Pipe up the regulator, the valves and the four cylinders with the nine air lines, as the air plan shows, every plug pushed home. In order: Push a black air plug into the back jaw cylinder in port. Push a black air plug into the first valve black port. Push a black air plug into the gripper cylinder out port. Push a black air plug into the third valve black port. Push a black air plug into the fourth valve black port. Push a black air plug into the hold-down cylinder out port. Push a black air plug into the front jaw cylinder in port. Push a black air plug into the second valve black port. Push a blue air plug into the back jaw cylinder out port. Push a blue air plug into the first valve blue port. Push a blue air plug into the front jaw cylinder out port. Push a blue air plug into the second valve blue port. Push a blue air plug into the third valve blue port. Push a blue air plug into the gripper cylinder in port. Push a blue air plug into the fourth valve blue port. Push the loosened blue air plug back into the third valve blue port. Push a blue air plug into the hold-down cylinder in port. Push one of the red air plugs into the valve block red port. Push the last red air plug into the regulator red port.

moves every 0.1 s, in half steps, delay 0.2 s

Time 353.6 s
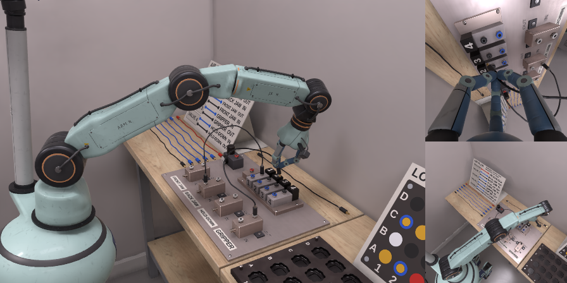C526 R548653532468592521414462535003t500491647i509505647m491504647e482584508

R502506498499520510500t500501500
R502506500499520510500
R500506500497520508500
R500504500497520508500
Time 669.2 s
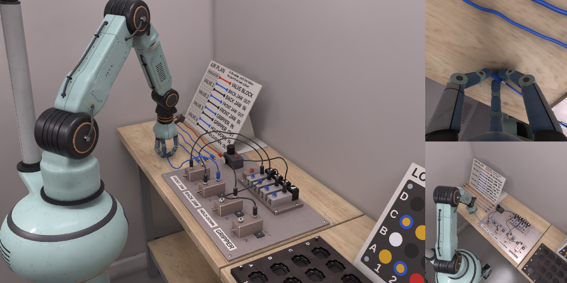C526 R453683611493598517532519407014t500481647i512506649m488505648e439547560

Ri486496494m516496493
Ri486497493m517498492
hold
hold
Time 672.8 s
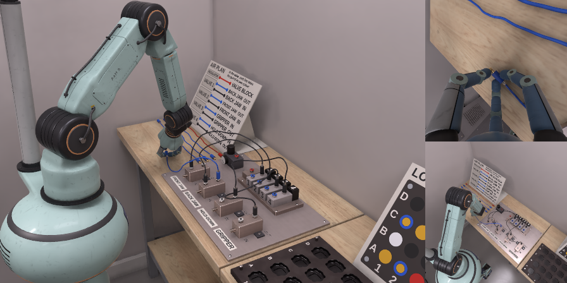C526 R454681609474579556526561426015t500481647i512510648m489506647e453549552

R502508498515498508500
R500506498513498507500
R500504498509500505500i496494499m503498500
R500502498504500504500i493490497m505498499
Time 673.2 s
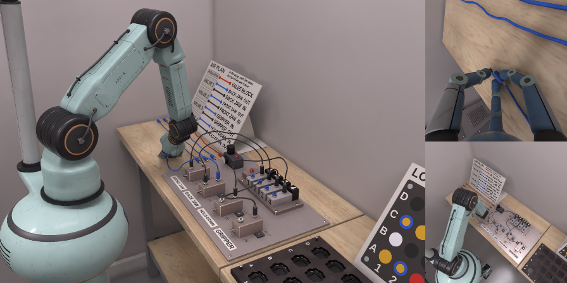C526 R454682609468570564523571433015t500481647i512509648m489506647e459554552

Ri493490498m508498499
Ri491491496m512498496
Ri487495494m515499494
Ri485501493m516501493
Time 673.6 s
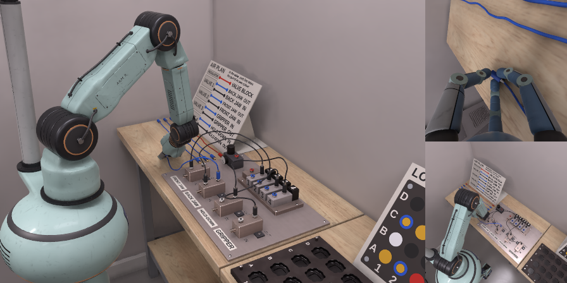C526 R454682608467569565522572435013t500481647i512500648m488504649e460555552

hold
hold
Ri496511499m502496497
Ri497512499m500494497
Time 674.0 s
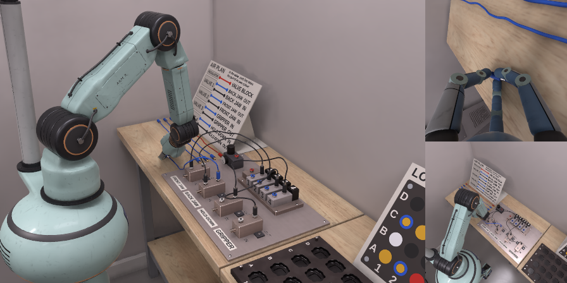C526 R454682608467569565522572435012t500481647i511499646m490508649e460555552

Ri497513499m500492496
Ri493511498m504491495
Ri492505498m509495494
R500502500i492499499m511500496
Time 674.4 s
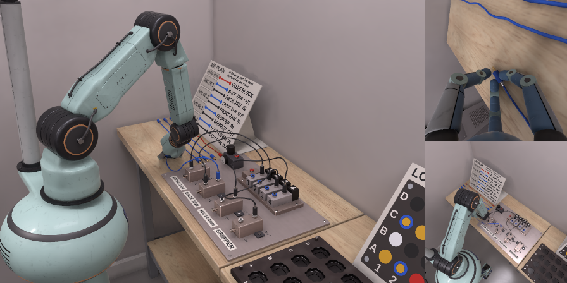C526 R454682608467569565522572435013t500481647i509510646m488501646e460555552

Ri495493500m511506499
Ri499486500m508509502
Ri501486500m503512503
Ri503491499m496509504
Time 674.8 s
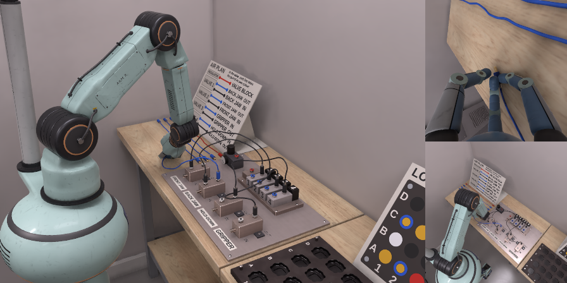C526 R454682608467569565522572435004t500481647i505509647m498500643e460555552

Ri499498498m494504503
Ri499504499
Ri500505500m494497501
Rm497498500
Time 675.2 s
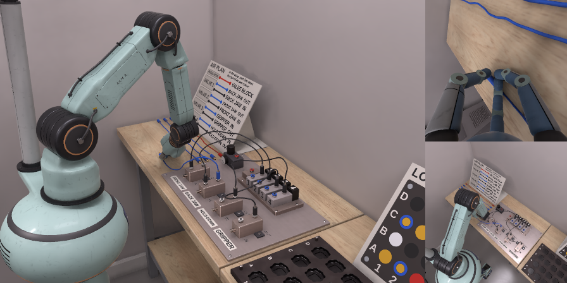C526 R454682608467569565522572435008t500481647i508502647m494506647e460556552

hold
hold
Rt500498500i502501500m498502500
Rt500487500i507504500m493505500
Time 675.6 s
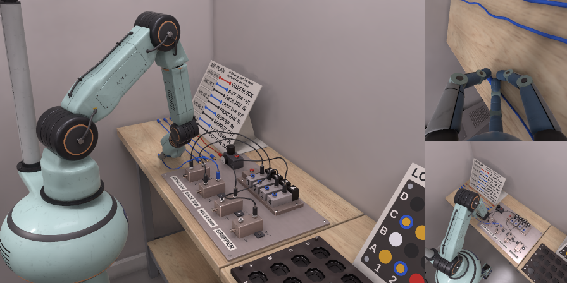C526 R454682608467569565522572435009t500481647i508504647m491504647e460556552

hold
Rt500486500i507504500m493505500
Rt500491500m493505500
Rt500494500i503502500m493506500
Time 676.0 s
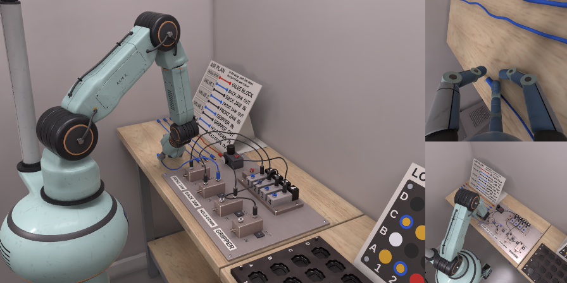C526 R454682608467569565522572435029t500467647i515508646m485509646e460556552

Ri504503501m497502500
Ri504504502m501499501
Ri504505502m504497501
Ri504506503
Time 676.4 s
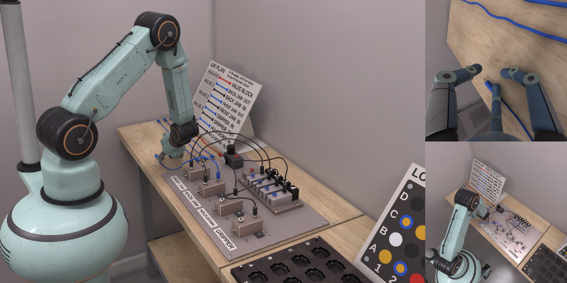C526 R454682608467569565522572435036t500463647i516509646m481511646e460555552

Ri504507503m502499500
hold
Ri504508503
Ri504508502
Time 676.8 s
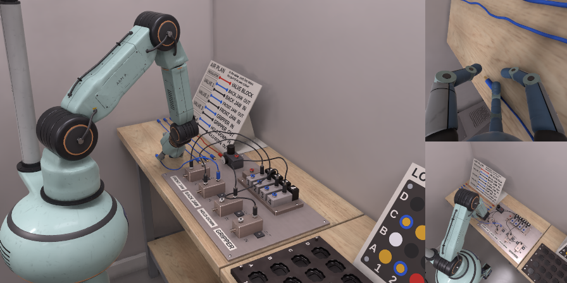C526 R454682608467568565522573435034t500463647i517509647m484509647e460555552

R500502500
R500494500
R500484500i505508501
R500476500i503505500
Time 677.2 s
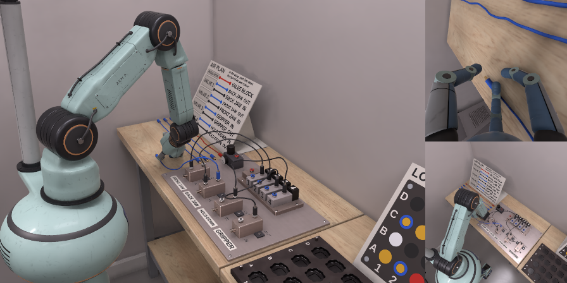C526 R454682608467569565522572435035t500463647i517512647m484509647e460555551

R500472502500502502500i500498499
R498480500495512507500i497494499
R498488500489522513500
R498492500484536522500i497496499
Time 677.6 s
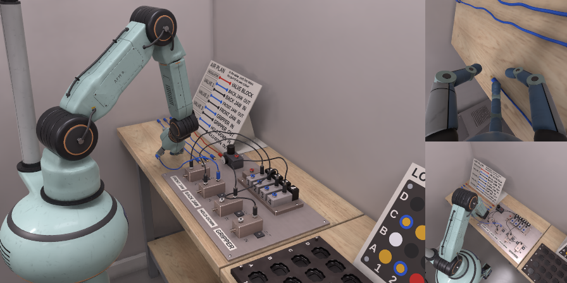C526 R454677608468569565518572433037t500463647i520514647m484509647e457550549

R500492502481544526500
R498490500479550529500
R496490500479550531500
R496492500481550530500
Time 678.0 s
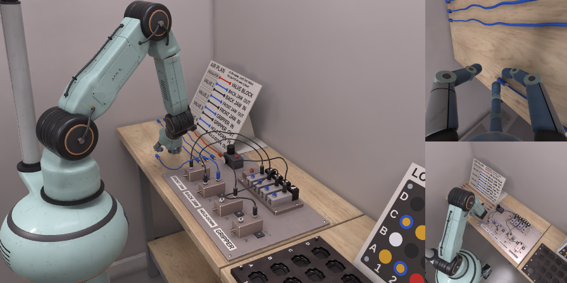C526 R454674609476573564478560423034t500463647i517510647m484509647e453546549

R496494500481550528500
R496492500483552528500
R496492500485552530500
R498492500485550528500i500499500
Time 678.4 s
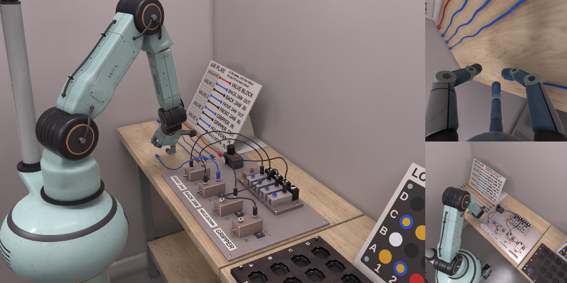C526 R453673609483576562443544431034t500463647i517510647m484509647e448543549

R498494500485550528500
R496494500487552528500
R496494500489554527500
R496494500491552527500
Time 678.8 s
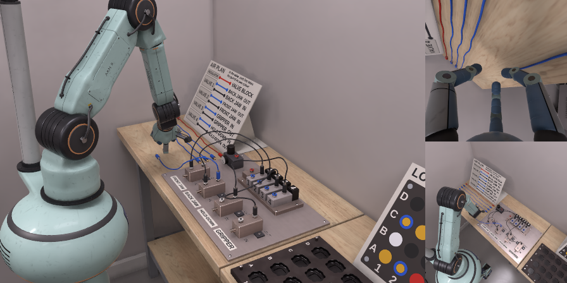C526 R453672609490580559413522456034t500463647i517510647m484509647e444540548

R496492500491552527500
R494492501491552529500
R492494501491554529500
R494494499491554527500
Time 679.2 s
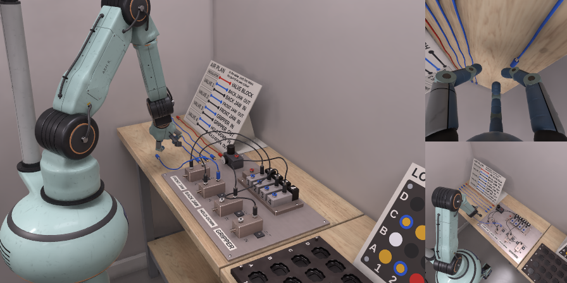C526 R452670609496582557400500493034t500463647i517509647m484509647e440537548

R492494499493554527500
R494496499493556527500
R494496499493556527500
R494496501495556527500
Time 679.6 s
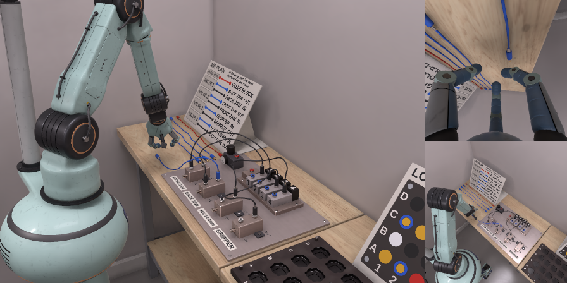C526 R451669608502586552411478539034t500463647i517509647m484510647e436535547

R496498498497556527500
R498502498495556527500
R498502498495558527500
R498504498497558525500
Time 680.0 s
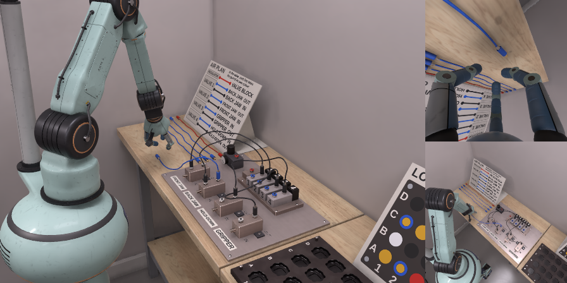C526 R450669608505588547441465572034t500463647i517509647m484510647e433534547

R496504498497558525500
R498506498495560525500
R498508500497560525500
R496508500497562525500
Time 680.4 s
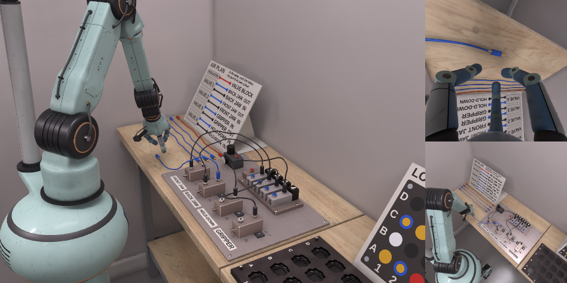C526 R450670607509591541485460591034t500463647i517509647m484510647e431534548

R498506498497560525500
R498506496497562525500
R498508498498562522500
R498508500498562522500
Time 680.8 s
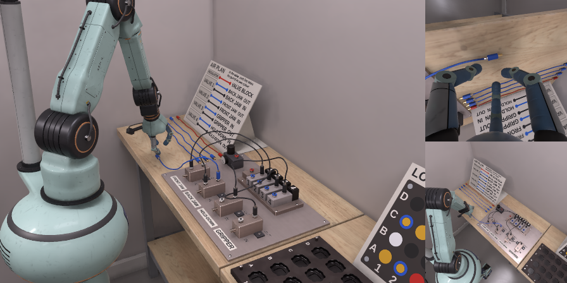C526 R449672606510593535535464587034t500463647i517509647m484510647e430535550

R498508500497562523500
R498508498497562523500
R498508498498564520500
R498508498498564520500
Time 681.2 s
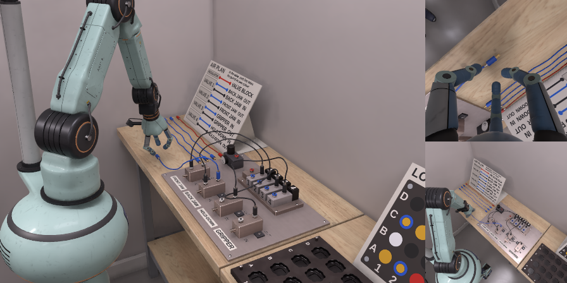C526 R449674606509595529571473565034t500463647i517509647m484510647e430536552

R500508500498564520500
R500508500498566518500
R498508498496566519500
R498508498496566519500
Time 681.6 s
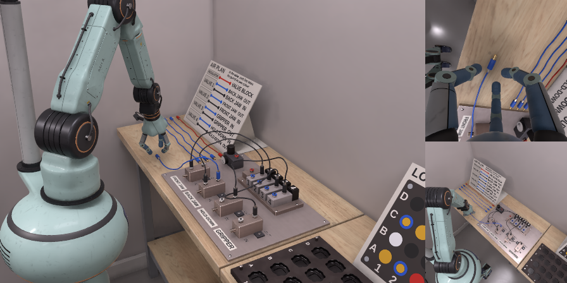C526 R448675606508597524597487522034t500463647i517509647m484510647e431537554

R498508500496568519500
R498508500496568519500
R500506500496568519500
R500508500496568519500
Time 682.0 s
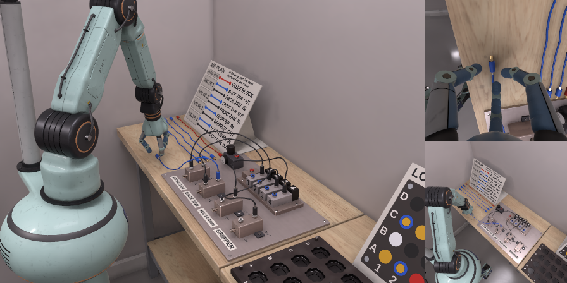C526 R448677605504598517596500473034t500463647i517509647m484510647e431539556

R498508500496568519500
R500506500494570519500
R500506500494566517500
R500504500493554513500
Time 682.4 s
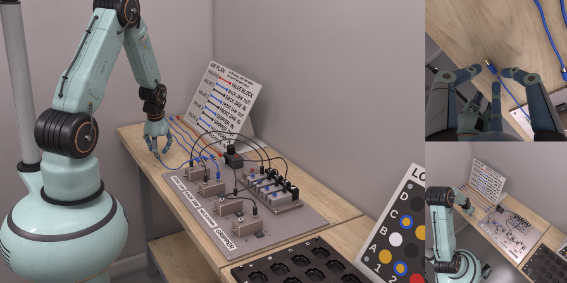C526 R447679605498599513569510429034t500463647i517509647m484510647e433541557

R500504500495536509500
R500502500498518504500
hold
hold
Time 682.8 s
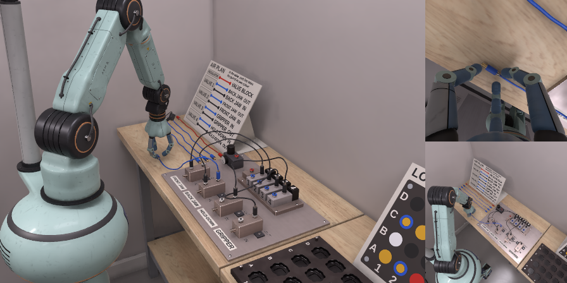C526 R447679605495599511544512411034t500463647i517509647m484510647e434542558

hold
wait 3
R500504500498504498500
R500508500496508498500
R498510502
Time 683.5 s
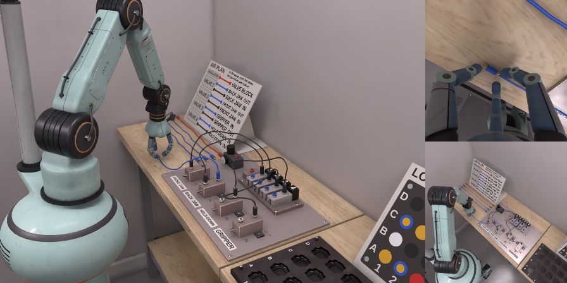C526 R447679605495599511544512411034t500463647i517509647m484510647e434542558

R498510502498502500500
R498510500
R498508498
R500506498
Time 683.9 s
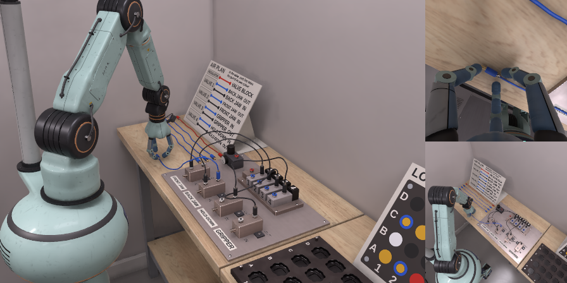C526 R447682606496600508541509409034t500463647i517509647m484510647e434544560

R500506500
R500506500
R500504500
hold
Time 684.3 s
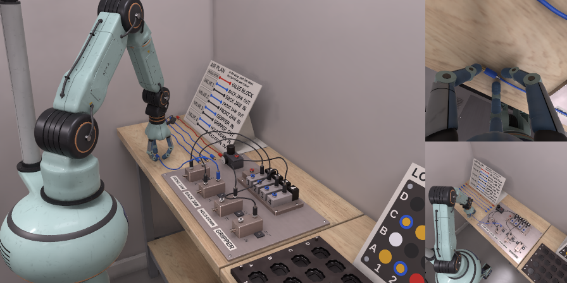C526 R447683605496600509541510409034t500462647i517509647m484510647e435545560

R500502500t500500499m499500500
hold
Rt500501499
Ri499500500
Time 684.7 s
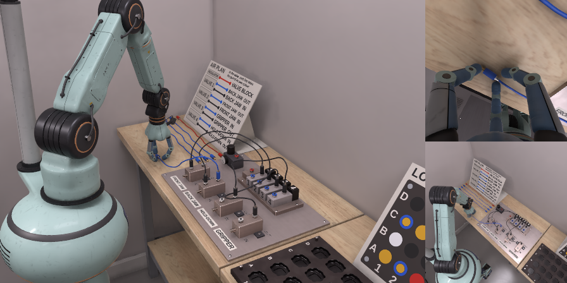C526 R447683605496600509541510409034t500462646i517509647m484509647e435545560

Rt500502500m498501499
Rt500502501i499501501m498501500
Rm499501500
Rt500501502
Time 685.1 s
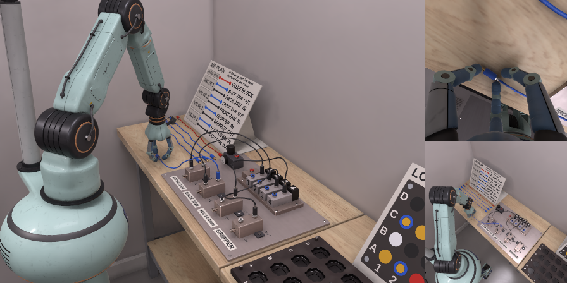C526 R447683605496600509541509409034t500463646i516509646m483510646e435545560

Rt500499501m501500500
Rt500498500i501502500m501499500
Rt500497499
Ri502502500
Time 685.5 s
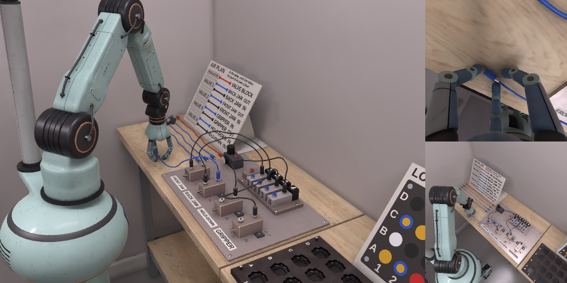C526 R447683605496600509541510409034t500464648i516509647m483510646e435545560

Rt500499499i502502500
Rt500501500
hold
Ri501501501m500500501
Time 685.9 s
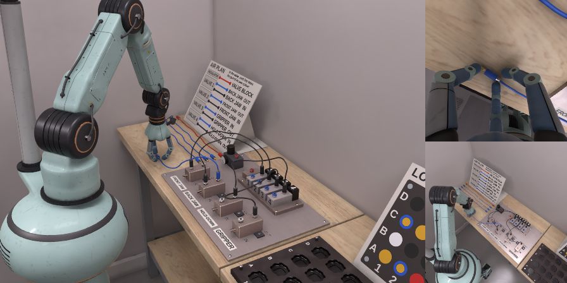C526 R447683605496600509541509409035t500461646i517510646m483509646e435545560

Rt500502500i501500502m501500501
Ri500499502
Rt500502499m501501501
Ri500498501
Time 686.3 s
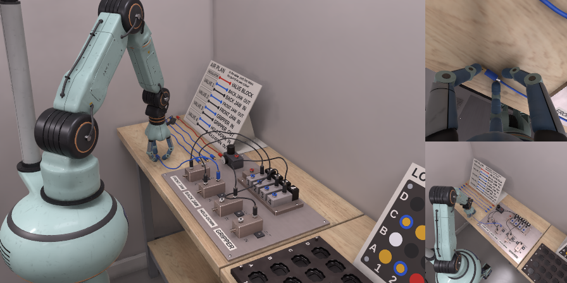C526 R447683605496600509541509409034t500463647i517510647m484509647e435545560

Rm500501500
Rt500499500i500498500m499500499
R500504500i501498499m498500498
R500504500502500500500i501498498m499500499
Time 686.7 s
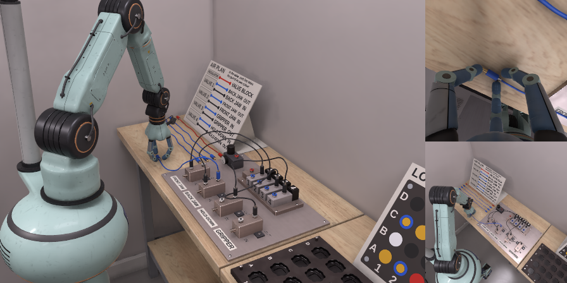C526 R447683605496600508541509409033t500464646i516509647m484510647e435545560

R500504500504500502500i502499498
R500504500504500502500t500499501i502501499
Ri501502500m500500501
Ri500502501m500500502
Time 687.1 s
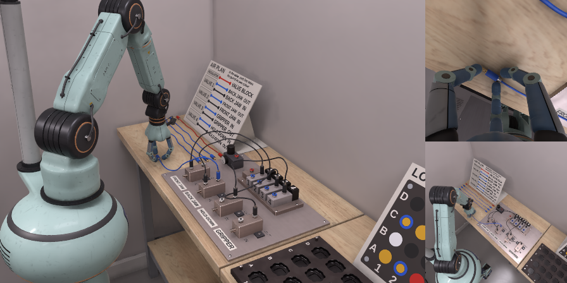C526 R447684605495599510541511410034t500463646i517508645m484510646e435545560

Ri499501501m500499502
Rm500499502
Ri499500501m499500503
R502504502502500500500i499501501
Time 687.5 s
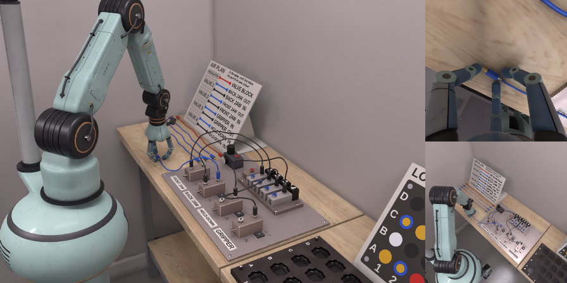C526 R447683605495599510541511410034t500462647i517509646m485509646e435545560

Rm497501503
Rm495502501
Ri493496501m499501500
Rm507497500
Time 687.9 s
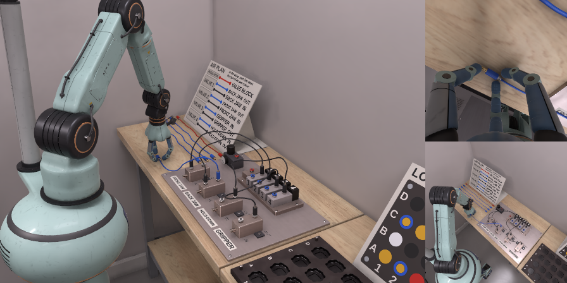C526 R447683605495599511541512410034t500462647i516510647m485508648e435544560

Ri494495501
Ri494494500
Ri494494499m504498500
Rt500501499i493493498m504499500
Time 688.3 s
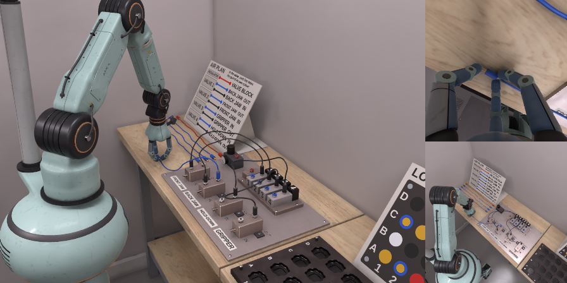C526 R447683605495599511541512410025t500462647i510506648m489506648e435544560

Ri491494497m505498500
Rt500502499i491495495
Rt500500501i499503498
Rt500499501i503508500
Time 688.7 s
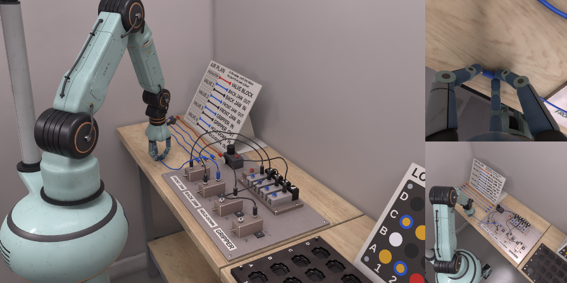C526 R447683605495599511541512410020t500463646i507501648m491504648e435544559

Rt500499500i502512500
Ri501512499
Ri498508498
Ri496500498
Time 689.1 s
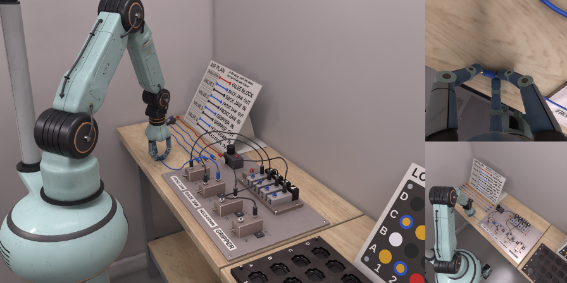C526 R447683605495599511541512410024t500462647i510510647m492504648e435544560

Ri497494500
Ri497493500
Ri498493500
Rt500501500i509500499m493504500
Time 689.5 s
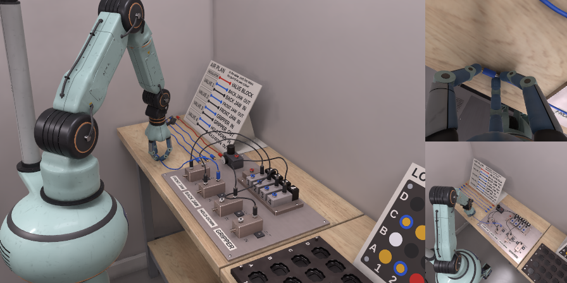C526 R447683605495599511541512410023t500462646i509509647m493503648e435544560

Rt500502500i510498499m494505500
Rt500503501i511496499
Rt500504501i510498499m494506500
Ri509502499m492506501
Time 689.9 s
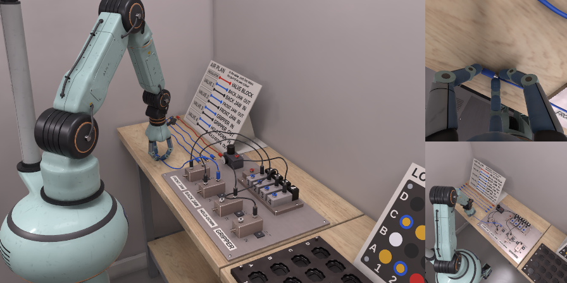C526 R447683605495599511541512410027t500463647i517505646m491505646e435545560

Rt500502499i504506500m490507502
Rt500499499i497505501m486508505
Rt500496498i494502502m489505505
Rt500494499i491501501m492502504
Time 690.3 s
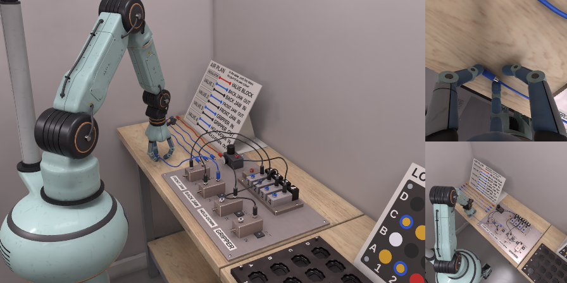C526 R447683605495599511541512410034t500465646i521510646m485509646e435545560

Rt500497500i491501501m496499503
Rt500500501i490501500m499497502
Rm501496502
Ri498500500
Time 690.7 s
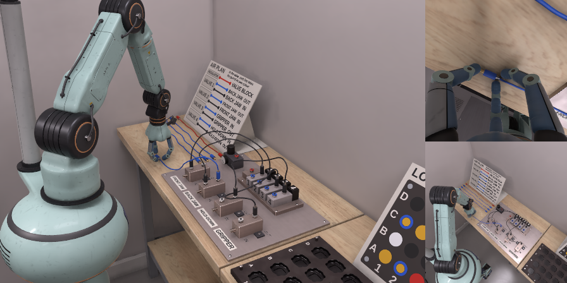C526 R447683605495599511541512410031t500461646i512510647m486508647e435545560

R500504502i505499500m499497502
R500498504i507499500m496499503
R500492504m493502503
R500488502m491505502
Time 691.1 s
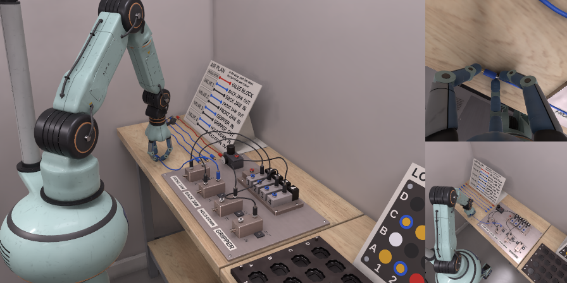C526 R447683605495599511541512410029t500462647i513509647m487505649e435544559

R500488500m496505499
Ri501500500m500503498
Rm502501498
Rm503500498
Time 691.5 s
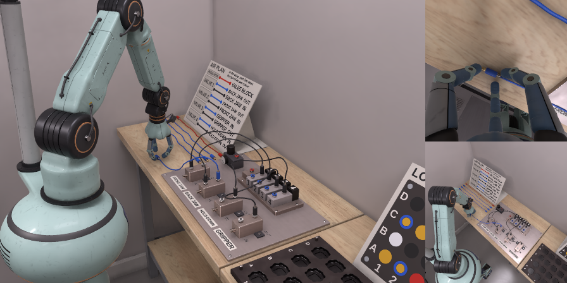C526 R447681605495599511541512410035t500462647i516509647m482510649e435543558

hold
hold
R504504496496490500500m500500499
R505508491494480499500
R503506494496484498500
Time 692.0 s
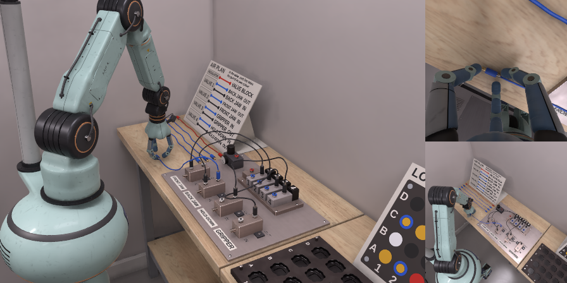C526 R447681605495599509546511412034t500462647i516509647m484509647e435543559

hold
R500502500
R498504500
R500506500
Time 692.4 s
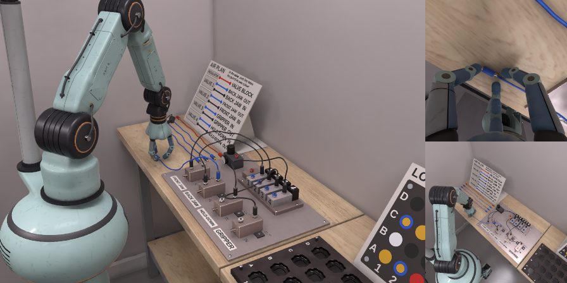C526 R448682604495600508550509414034t500462647i516509647m484509647e435544559

R500506500
R500506500
R500504500t500501500
Rt500502500
